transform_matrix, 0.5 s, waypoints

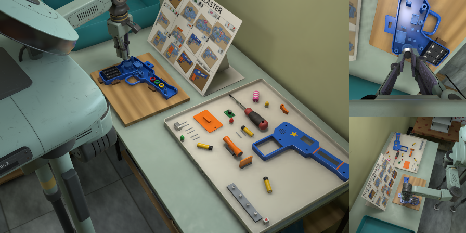R 580 385 87, 0 0 -100, -95 -31 0, 16. Base. Camera -41 -734 1004, 43 56 -71, 78 -62 -3
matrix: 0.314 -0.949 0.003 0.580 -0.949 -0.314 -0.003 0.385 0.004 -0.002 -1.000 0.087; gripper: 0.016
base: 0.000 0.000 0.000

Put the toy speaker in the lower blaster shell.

matrix: 0.315 -0.949 0.004 0.581 -0.949 -0.315 -0.003 0.384 0.004 -0.002 -1.000 0.067; gripper: 0.007
